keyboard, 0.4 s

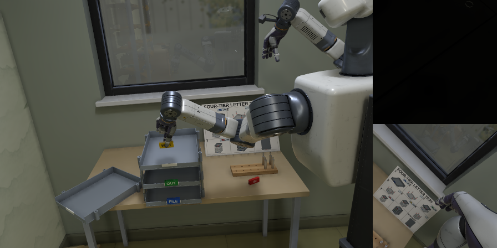R 362 208 1285, 0 100 0, -20 0 98, 96, tips 15 -12 123, 21 106 124, 4 106 125, -13 107 122, -28 104 102. L -113 466 1015, -27 96 2, 2 3 -100, 7, tips 15 -35 124, 23 -58 125, 6 -58 125, -11 -43 56, -22 -42 51. Base. Camera 761, -3 36 93, 100 8 0

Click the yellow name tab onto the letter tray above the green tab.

L> f51 x7
